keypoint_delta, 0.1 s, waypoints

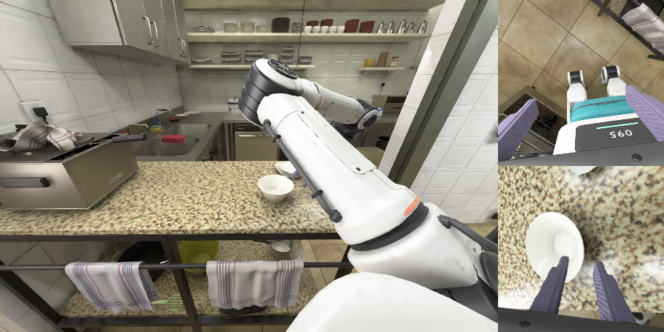R 177 305 492, -42 89 19, 81 46 -37, 36. L -193 67 -1, 0 100 0, 70 0 71, 128. Camera 408, 0 46 89, 100 0 0

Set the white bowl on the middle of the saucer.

R481539510499499500499500500 L500500500
